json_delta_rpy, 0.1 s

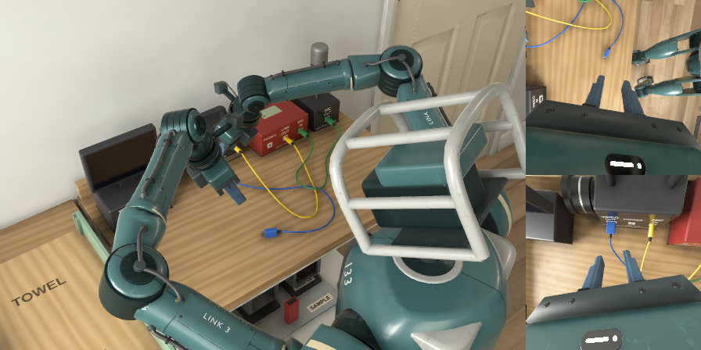R 596 -201 126, 42 0 -91, 0 -100 0, 35. L 433 -39 202, -18 -38 -91, -90 43 0, 32. Base. Camera -124 591 988, 46 -59 -66, -80 -60 -1

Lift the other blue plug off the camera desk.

{"right": {"position": {"x": -7.4, "y": -2.0, "z": 4.3}, "rotation": {"roll": 0.0, "pitch": -0.1, "yaw": 4.3}}, "left": {"position": {"x": -0.8, "y": -4.5, "z": -6.7}, "rotation": {"roll": 0.0, "pitch": 0.0, "yaw": -0.9}}}
